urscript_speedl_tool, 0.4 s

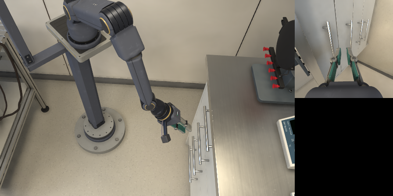R 164 895 458, 64 76 -5, -76 65 5, 17. Camera 1725, 2 83 55, 100 -2 0

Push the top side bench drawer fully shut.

speedl(in_tool([0.002, 0.013, -0.070, 0.00, 0.01, 0.00]), a=5)
rq_move(95)
